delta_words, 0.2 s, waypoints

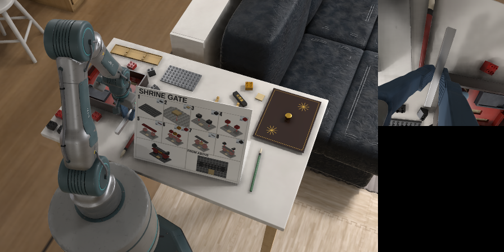R -344 1317 966, -5 100 4, -88 -7 47, 15. Base. Camera 1376, -6 82 56, 100 7 0

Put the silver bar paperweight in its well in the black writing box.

R left 1 up 40 away 5 cw 2 close 15
